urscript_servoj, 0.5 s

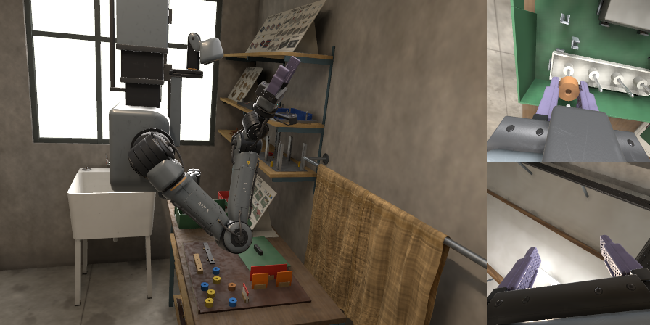R joints 42 7 -21 136 49 -5 -39, 394 -308 923, 26 -46 85, 53 80 27, 94. L joints 8 16 63 72 20 -90 13, 229 700 95, 0 0 -100, 99 13 0, 31. Torso joints 627. Base. Camera 84 -1279 914, 20 95 -25, 98 -19 8
servoj([0.7260, 0.1246, -0.3709, 2.3669, 0.8554, -0.0903, -0.6864]) # right
rq_move(0) # right
servoj([0.1418, 0.2849, 1.0987, 1.2480, 0.3557, -1.5671, 0.2268]) # left
rq_move(171) # left
set_torso([0.627])
set_base([0.000, 0.000, 0.0000])

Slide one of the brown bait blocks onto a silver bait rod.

servoj([0.1480, 0.2837, 1.1033, 1.2265, 0.3525, -1.5447, 0.2260]) # left
rq_move(198) # left
